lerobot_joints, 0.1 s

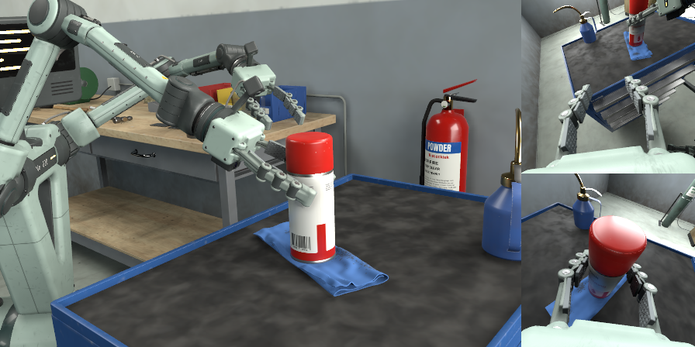R joints 153 -11 141 102 106 14 -86, 666 -486 108, 77 -43 -47, -49 -87 0, 64. L joints 118 25 -96 82 -57 39 -10, 656 -122 141, 38 -78 -50, -90 -44 0, 65. Torso joints 256. Camera 576 -1196 331, 3 96 -27, 100 -4 -6
{"right_j1.pos": 152.8, "right_j2.pos": -10.5, "right_j3.pos": 141.3, "right_j4.pos": 102.3, "right_j5.pos": 106.1, "right_j6.pos": 14.5, "right_j7.pos": -86.0, "right_grip.pos": 55, "left_j1.pos": 117.6, "left_j2.pos": 24.6, "left_j3.pos": -96.4, "left_j4.pos": 81.9, "left_j5.pos": -57.1, "left_j6.pos": 39.1, "left_j7.pos": -10.1, "left_grip.pos": 56, "t1.pos": 255.7}

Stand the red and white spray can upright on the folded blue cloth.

{"right_j1.pos": 152.2, "right_j2.pos": -11.2, "right_j3.pos": 140.5, "right_j4.pos": 102.4, "right_j5.pos": 106.3, "right_j6.pos": 15.3, "right_j7.pos": -85.4, "right_grip.pos": 90, "left_j1.pos": 117.6, "left_j2.pos": 24.6, "left_j3.pos": -96.4, "left_j4.pos": 81.8, "left_j5.pos": -57.0, "left_j6.pos": 39.1, "left_j7.pos": -10.2, "left_grip.pos": 56, "t1.pos": 255.3}
